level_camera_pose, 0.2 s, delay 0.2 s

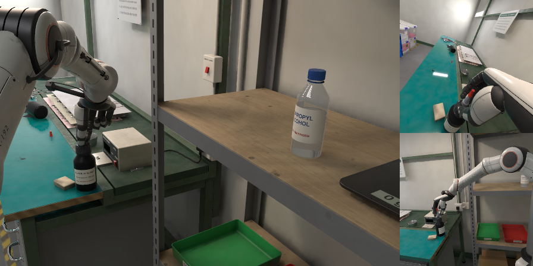R -355 446 1092, -25 96 9, -12 -12 99, 18, tips 22 46 176, 34 87 178, 8 83 176, -14 57 94, -31 56 85. Camera 625, 1 36 93, 100 -3 0
R411611523475596509488488599018t500500500i500500500m500500500r500500500l500500500

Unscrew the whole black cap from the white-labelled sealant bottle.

R411620521479598503480493598028t495499500m501519509
